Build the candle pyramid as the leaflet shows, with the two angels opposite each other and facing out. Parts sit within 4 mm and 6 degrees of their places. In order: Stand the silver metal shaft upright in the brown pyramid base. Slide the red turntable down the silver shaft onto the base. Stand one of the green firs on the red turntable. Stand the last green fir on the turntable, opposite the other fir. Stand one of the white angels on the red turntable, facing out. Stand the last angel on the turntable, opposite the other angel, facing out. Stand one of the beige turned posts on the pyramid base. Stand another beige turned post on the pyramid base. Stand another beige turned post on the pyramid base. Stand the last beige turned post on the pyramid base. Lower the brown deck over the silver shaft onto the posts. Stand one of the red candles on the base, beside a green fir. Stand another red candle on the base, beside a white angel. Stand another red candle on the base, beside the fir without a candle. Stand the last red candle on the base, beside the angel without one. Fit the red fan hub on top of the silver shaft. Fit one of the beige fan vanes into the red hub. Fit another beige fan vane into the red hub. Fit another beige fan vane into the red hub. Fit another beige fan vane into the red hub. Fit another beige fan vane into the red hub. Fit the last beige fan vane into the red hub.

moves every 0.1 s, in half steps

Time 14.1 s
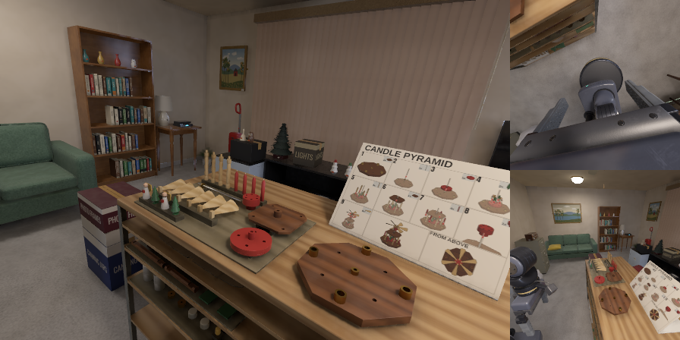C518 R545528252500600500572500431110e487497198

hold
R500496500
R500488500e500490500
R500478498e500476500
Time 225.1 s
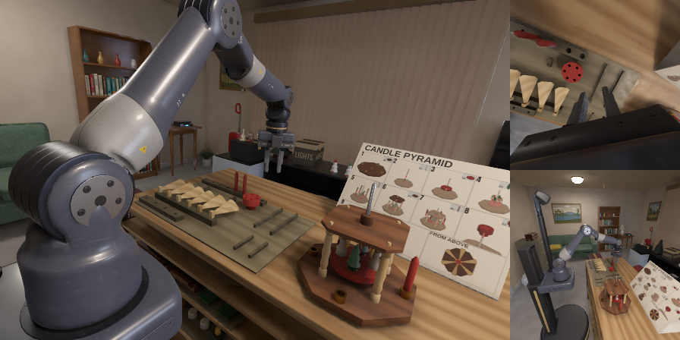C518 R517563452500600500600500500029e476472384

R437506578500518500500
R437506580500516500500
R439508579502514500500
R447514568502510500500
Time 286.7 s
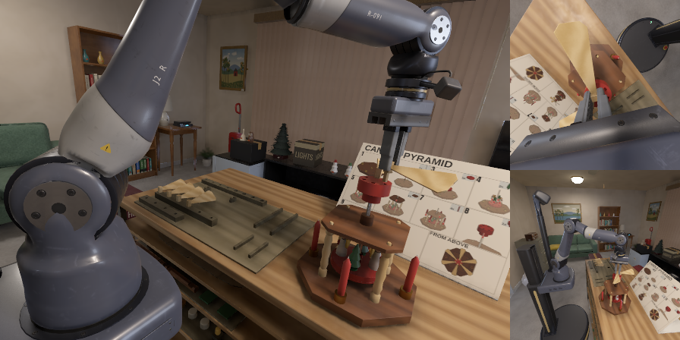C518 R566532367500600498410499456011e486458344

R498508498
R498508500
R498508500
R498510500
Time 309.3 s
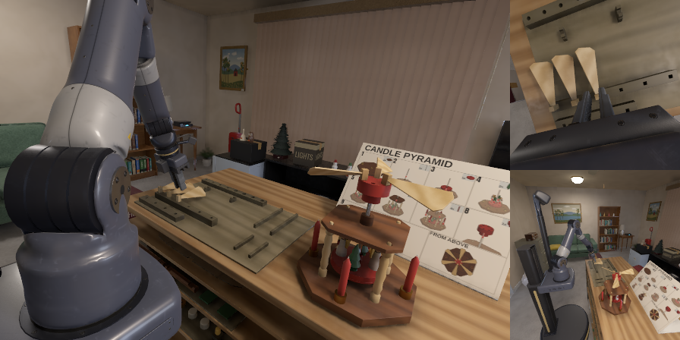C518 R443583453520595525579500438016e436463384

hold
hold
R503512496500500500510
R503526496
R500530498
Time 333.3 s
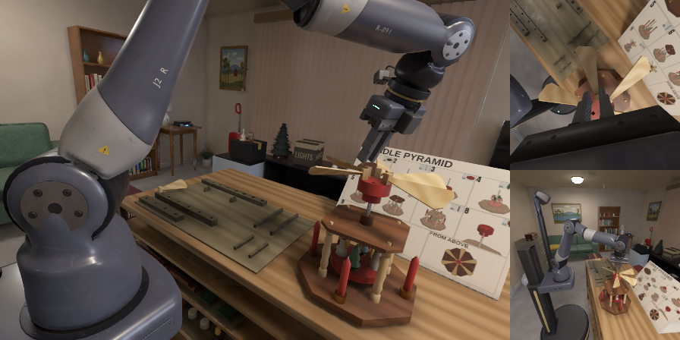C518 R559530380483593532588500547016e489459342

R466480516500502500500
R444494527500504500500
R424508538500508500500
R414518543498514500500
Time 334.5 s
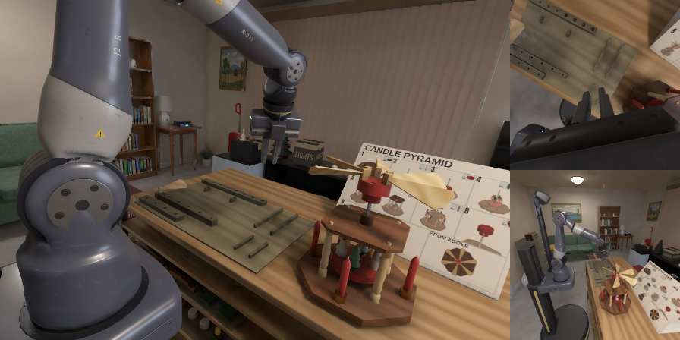C518 R509544409497595532600500510016e456447342

R420530554498522500500
R420530554498522500500
R423528550500520502500
R425528551500520502500
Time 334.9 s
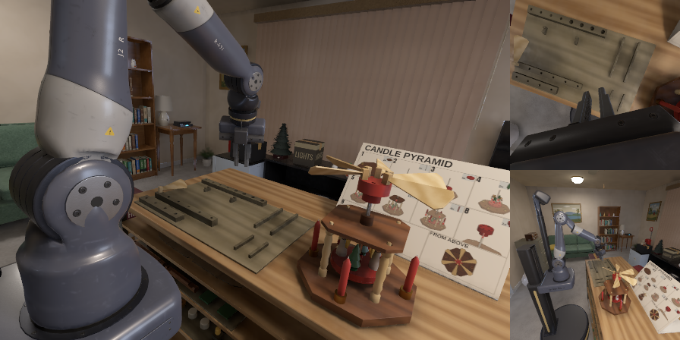C518 R492550421502595531600500494016e452447345

R429528549498520502500
R431526547500520500500
R433526546500518500500
R433524546500518502500
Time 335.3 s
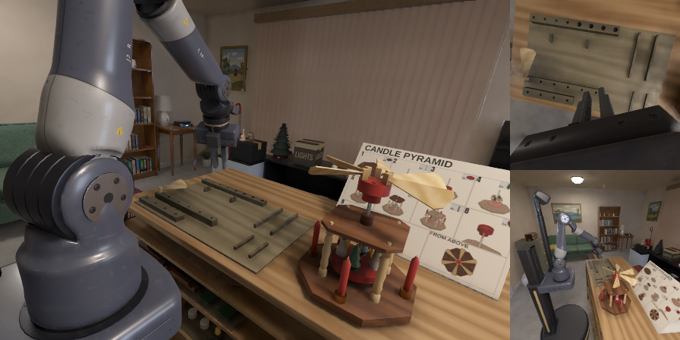C518 R476556431507595529598499479016e450448351

R433526546500518502500
R431526545498520502500
R429526547498520502500
R427528549500520502500
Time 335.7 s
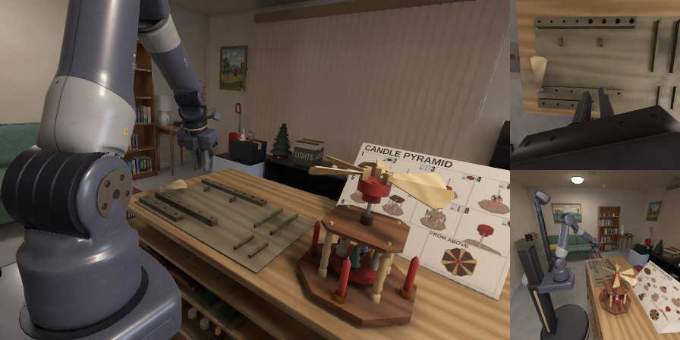C518 R461562442510596526594499465016e447451362

R425530549500520502500
R420530552500522502500
R420530552500522502500
R421530550498522502500
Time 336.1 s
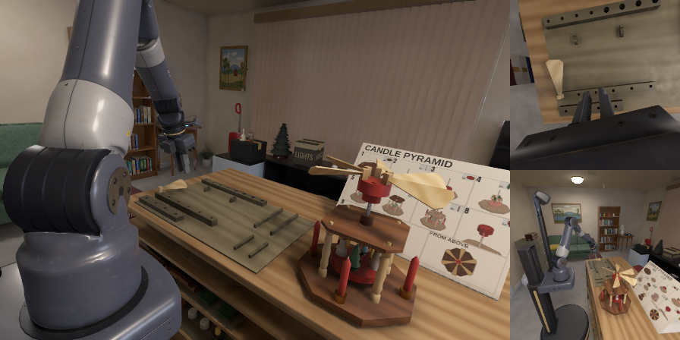C518 R443569454514596523587500450016e440457375

R421532550498522502500
R423534550500518502500
R431534545502512502500
R445530537502508500500
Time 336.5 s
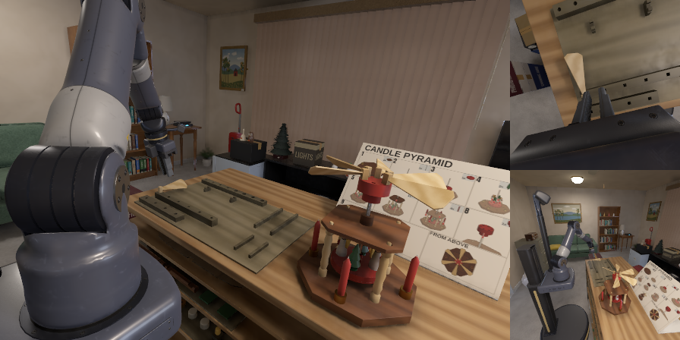C518 R427577465516597520580500440016e431466387

R460526527500504500500
R473522519
R484516512
R489514507
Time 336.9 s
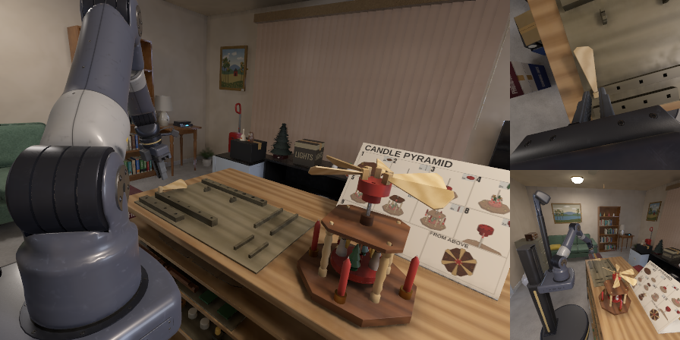C518 R422582469516597520579499439016e427471393

R496512501
R500508498
hold
hold
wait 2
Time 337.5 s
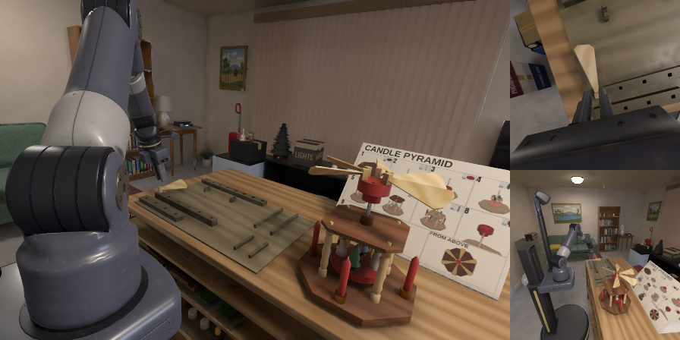C518 R421583469516597520579500439016e427472394

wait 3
R502498498
R504498497
hold
R500498498
hold
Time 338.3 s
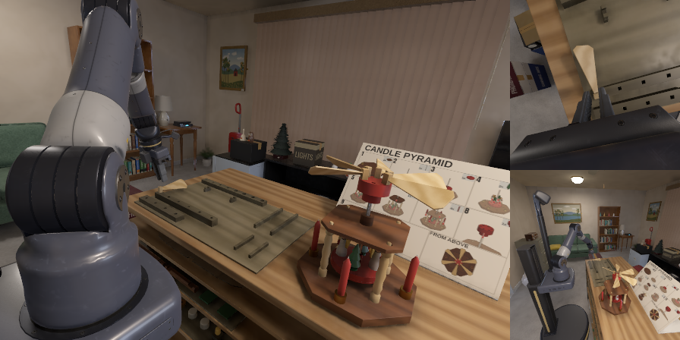C518 R422583469516597520579500439016e427472394

R500500498500500500510
R500512498
R500524498
R500528498
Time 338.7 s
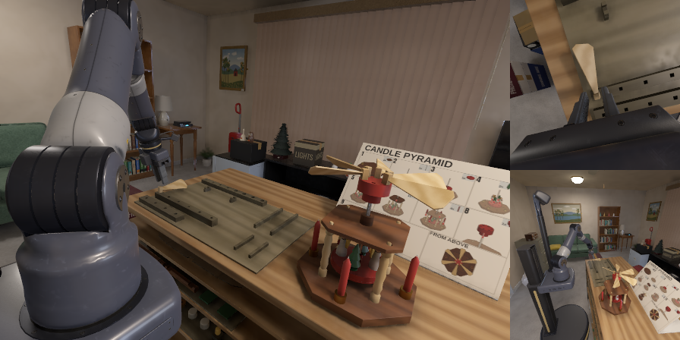C518 R422586469516597520579499439026e427474395

R503524496
R503518496
R500514498
hold
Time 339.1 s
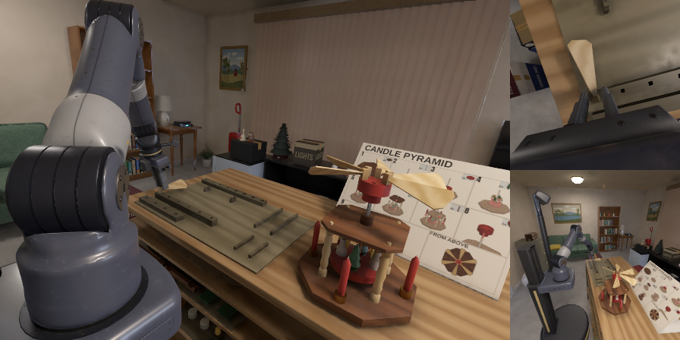C518 R422591469516597520579499439026e426476397

hold
R502498498
hold
R500498498502500500483
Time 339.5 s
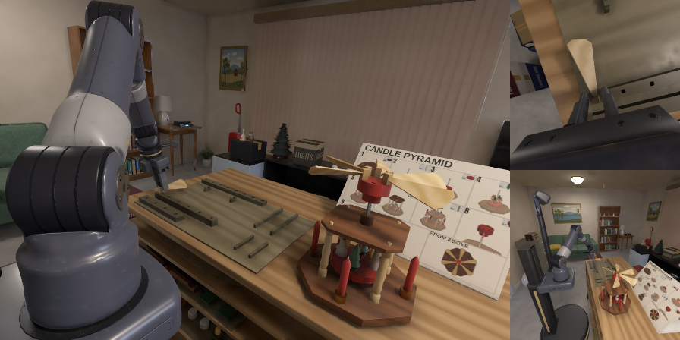C518 R422591469516597520579500439025e426476397

R500498498
hold
hold
hold
R501490496500500498500
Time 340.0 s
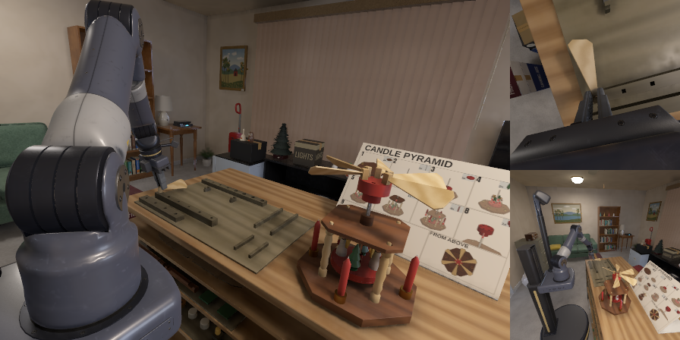C518 R422591469516597521579500439011e426476397

R501480496503500496500
R501468496
R503462496
R507454493
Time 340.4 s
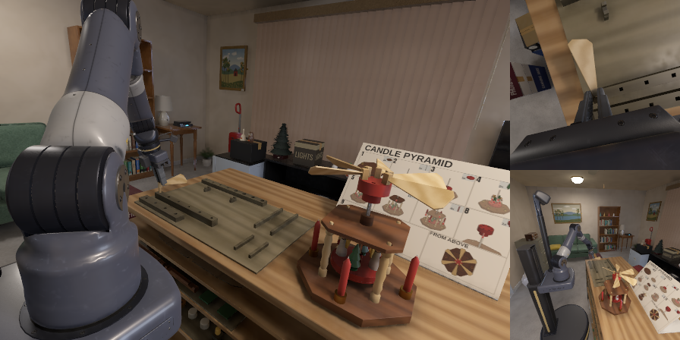C518 R422585469517596522579500439011e426473394

R516450486500502500500
R538448471500508500500
R560446456500516500500
R571450449500524500500
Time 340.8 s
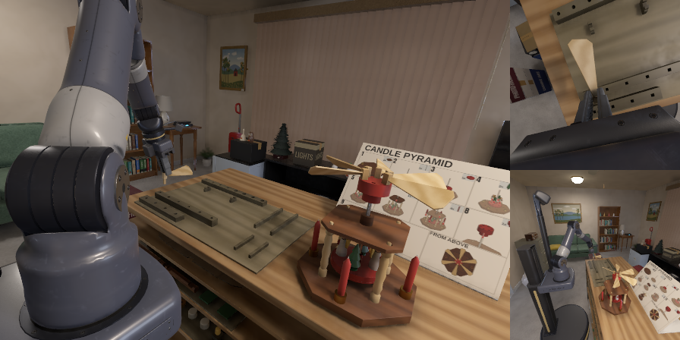C518 R430574463519596521575500434011e431465386

R569458451500532498500
R562466456500536498500
R556472459500538500500
R556474461500538500500
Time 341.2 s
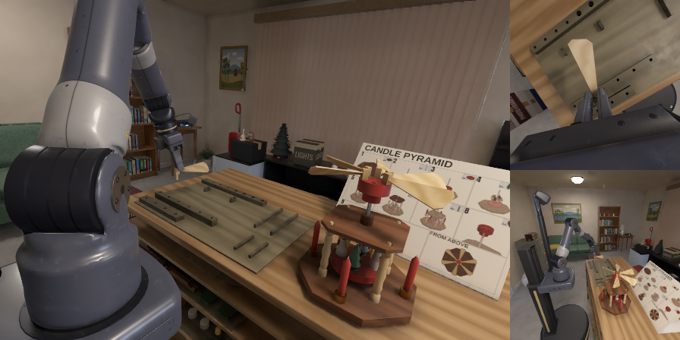C518 R443566453524596516556500417011e437458378

R554474459500536498500
R552472458500536498500
R552472456500536500500
R552472455500536500500
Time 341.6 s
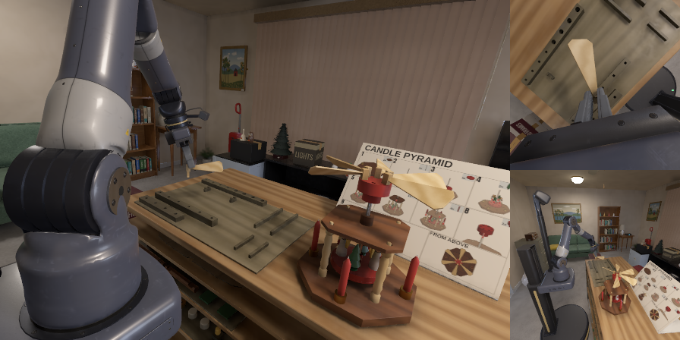C518 R455561444527596509531500405011e441455371

R550474456500536500500
R550474456500536498500
R548474454498536498500
R548472454498536500500
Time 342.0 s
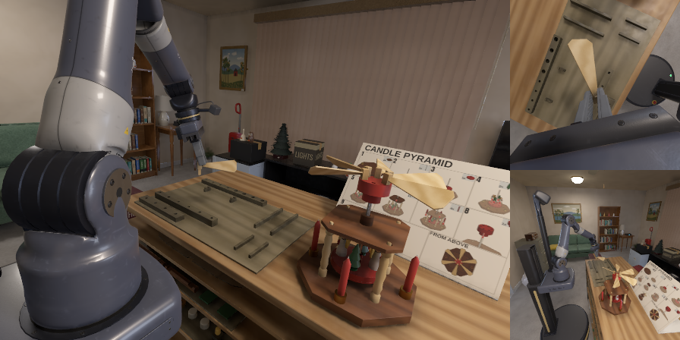C518 R464556436529596502507500400011e444452365

R548472454500538500500
R548474454500538498500
R547474454500536498500
R548474454500536500500
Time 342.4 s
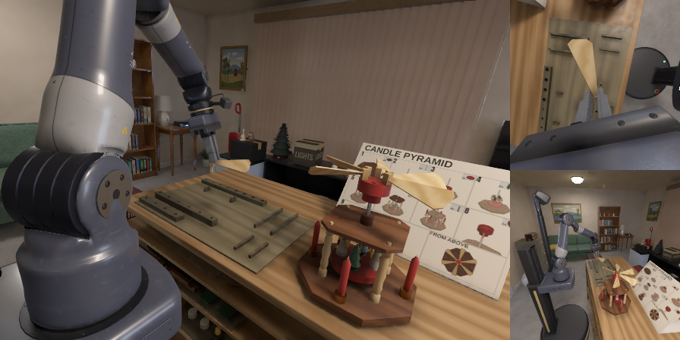C518 R476550425528596493475500403011e447449358

R547474454500536500500
R547474452498536498500
R545472451498536498500
R547474454500536500500
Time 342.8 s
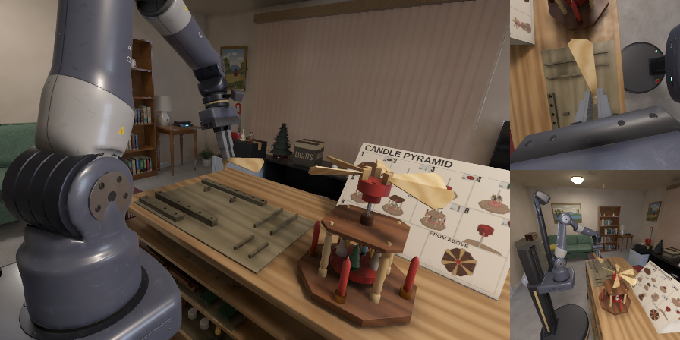C518 R486544415526595485450500414011e449448353

R547474454500536500500
R547472454500536498500
R544474455498536498500
R547474454498536500500
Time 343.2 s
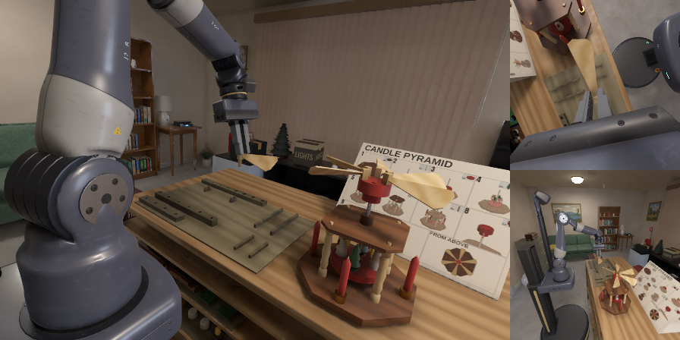C518 R496538405521595479428500430011e450447349

R546474456500536500500
R546474456500536498500
R546474456498536498500
R546474458498536500500
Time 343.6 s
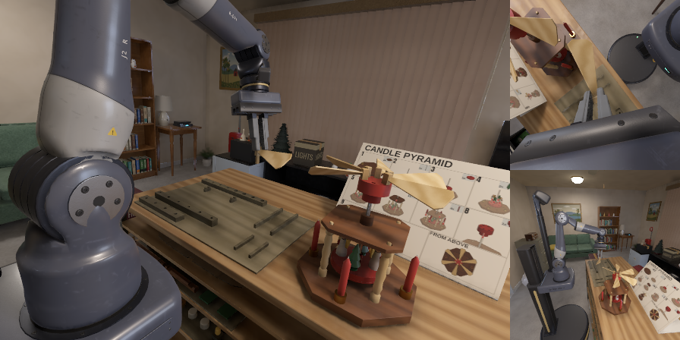C518 R506533396515595474412500453011e453447346

R548474460498536500500
R550474460500536500500
R550474460500536500500
R549474462498536498500
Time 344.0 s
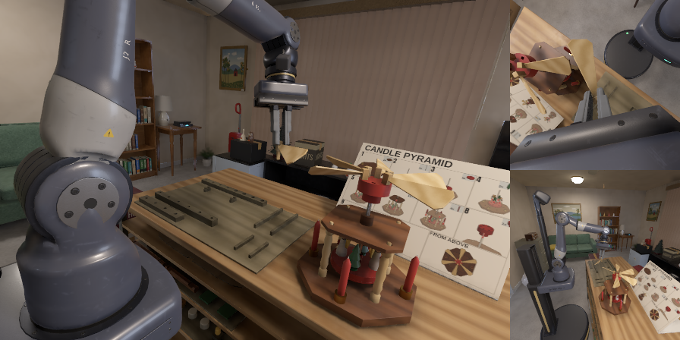C518 R515528388507595471403500476011e457448346

R549474464498536498500
R551474466498536500500
R553474467500536500500
R553474469500536500500
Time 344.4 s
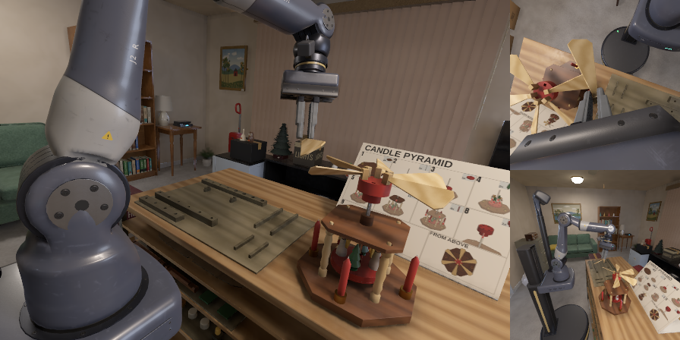C518 R528521380498595470400500507011e464449347

R552474471498536500500
R554476473498536500500
R556480473498536500500
R562488472500536498500
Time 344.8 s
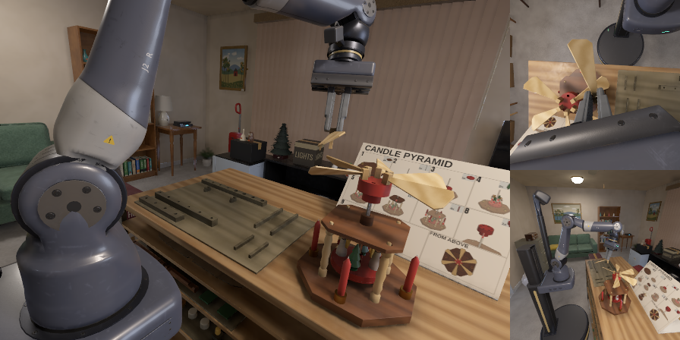C518 R540516374489595471406500534011e474453349

R569496469500536498500
R567514469498528500500
R564534470498520500500
R548542476500510500500
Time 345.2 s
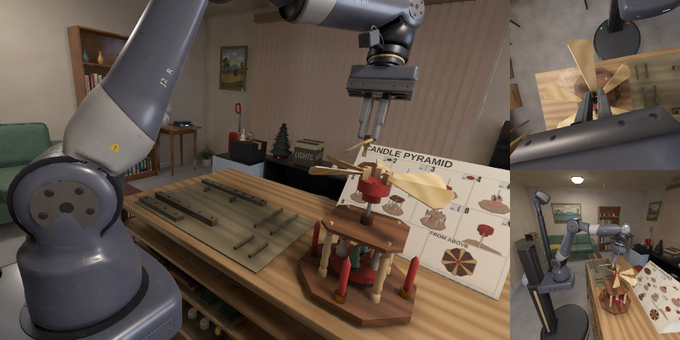C518 R555519368483595473416500553011e487460350

R528538484500504500500
R513530492
R504524497
R500518498
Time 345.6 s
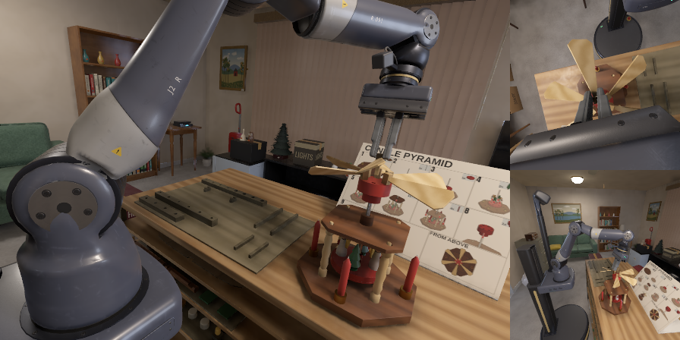C518 R559526366483595473417500555011e491462350

R500512500
R498506500
hold
R498498498
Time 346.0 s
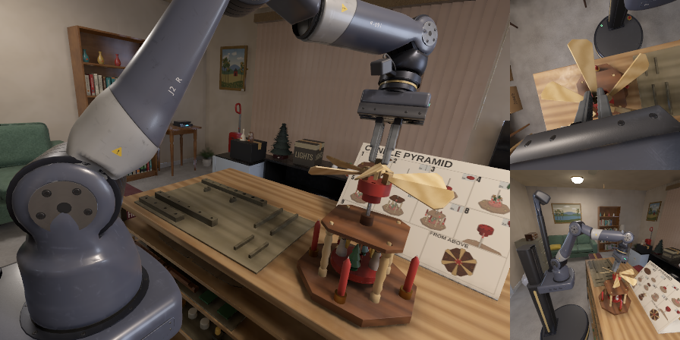C518 R559528366483595473417500555011e492462350

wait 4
R496500499
hold
hold
R498498500
hold
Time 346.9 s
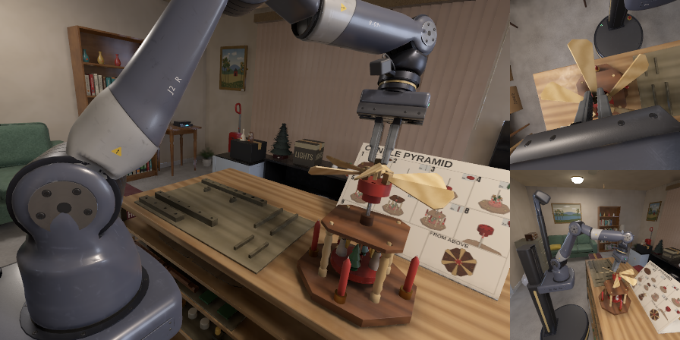C518 R559528366483595473416500555011e491462350

hold
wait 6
R498502498502500500500
R498506498
R498508498502500500500
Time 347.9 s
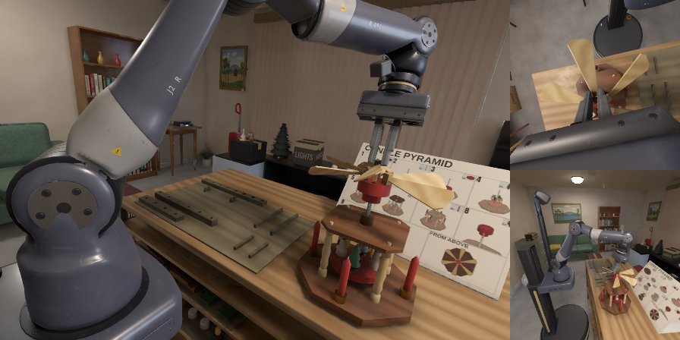C518 R559529366483595474416500555011e491462350

R498508498
R498510498
R498510500
R498510500
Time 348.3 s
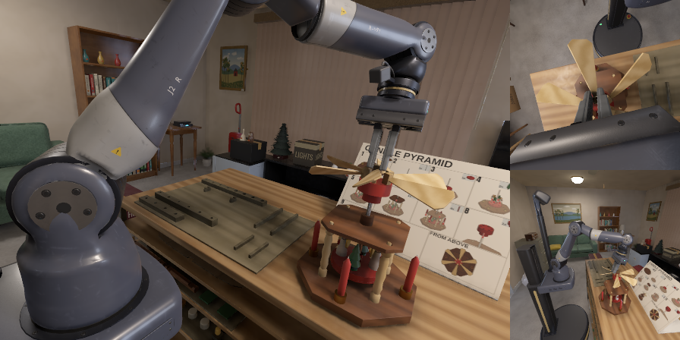C518 R559532366482595475416499555011e492462350

R498510498
R498508498
R500508500
R500510500
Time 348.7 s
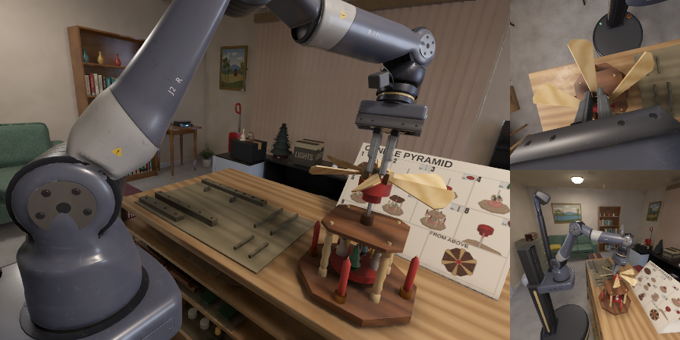C518 R559534366482595475416499555011e492463350

R498508498
R498504498
hold
hold
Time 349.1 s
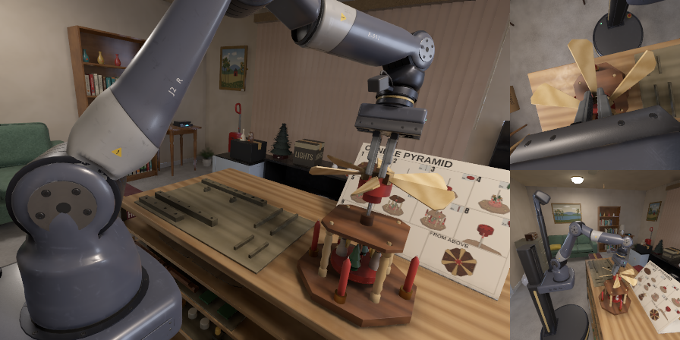C518 R559535365483595475416499555011e492463350

R498498500500500500505
hold
hold
R498492498
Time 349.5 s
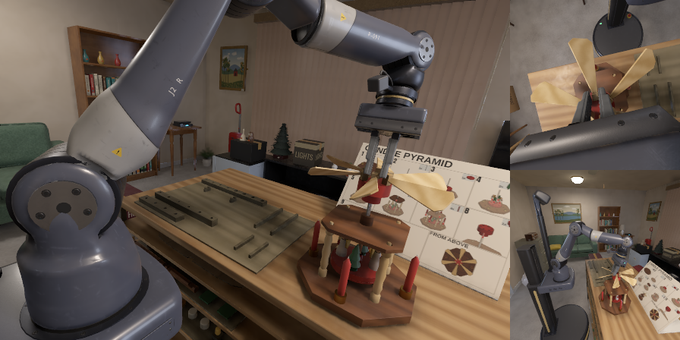C518 R559535366482595475416499555016e492463350

R500482498
R500472498
R498466500
R498460500
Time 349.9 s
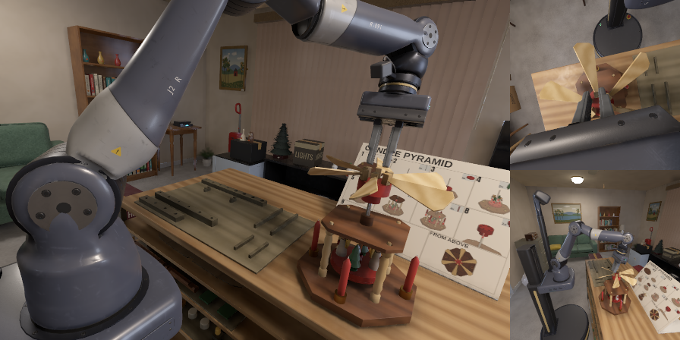C518 R559529365483595475416499555016e491462350

R498458498
R498470498
hold
hold
hold
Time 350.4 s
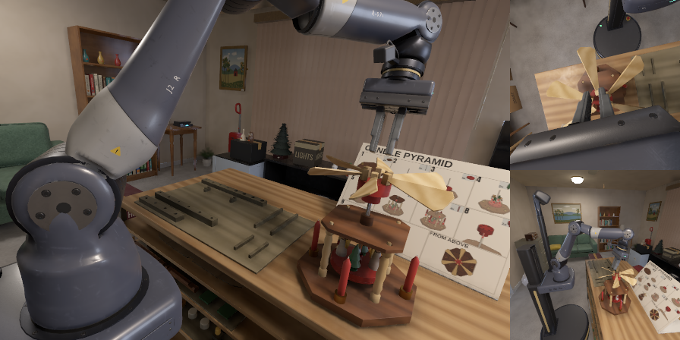C518 R559524365483595475416499555016e491462349

hold
R494494497500500500540
R486488496500500500540
R479484493500500500540
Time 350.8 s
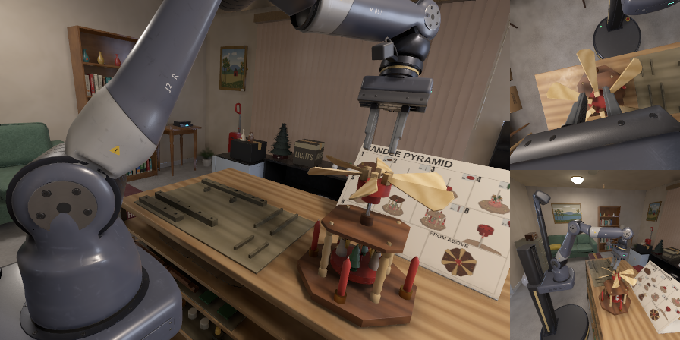C518 R558523365482595474416499555031e490461349

R469484490500500500540
R457486486500500500540
R446486483500500500540
R430484479500500500532
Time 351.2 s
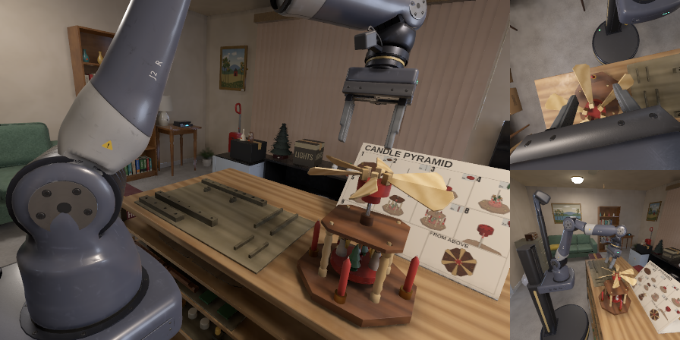C518 R547519362482595474416499555072e482456346

R415482475
R407480471
R407480471
R417482475
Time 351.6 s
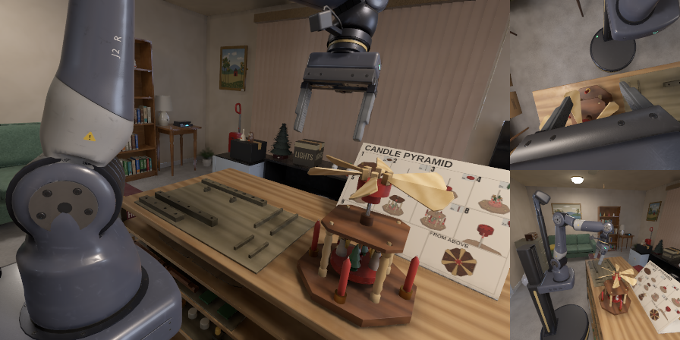C518 R527515356483595474416500555090e463448339

R430484479
R446488483
R459490487
R471494490
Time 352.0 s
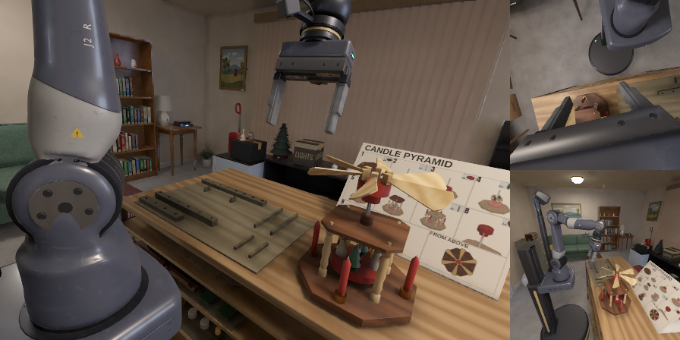C518 R517513353483595474416500555090e451445334

R479496493
R484496496
R488496496
hold
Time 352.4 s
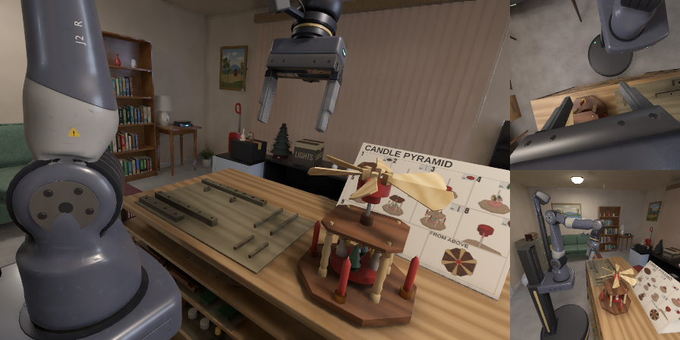C518 R513513352483595474416499555090e448445333

hold
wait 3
R502500498
hold
hold
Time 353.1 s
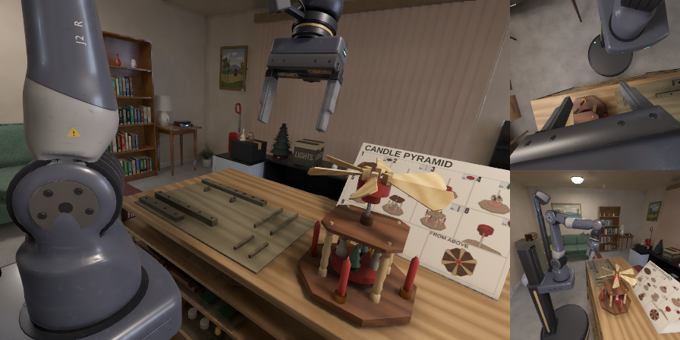C518 R513513352482595474416499555090e448445333

R500500500
hold
hold
hold
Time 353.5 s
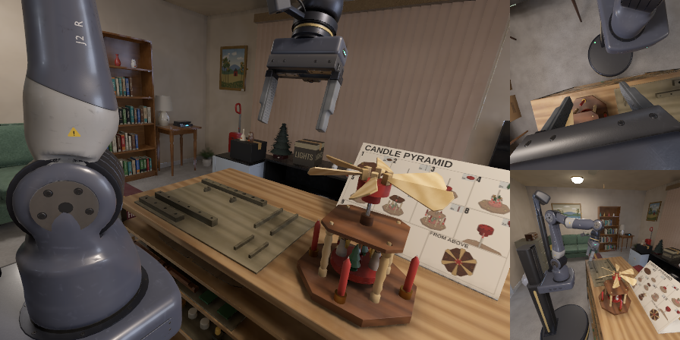C518 R513513352482595474416499555090e448445333

hold
hold
hold
hold
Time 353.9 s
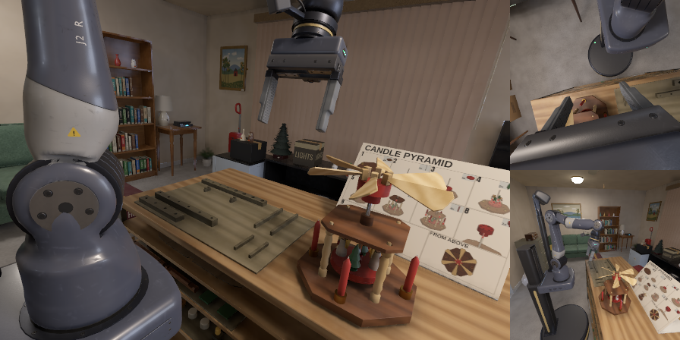C518 R513513352482595474416499555090e448445333

done
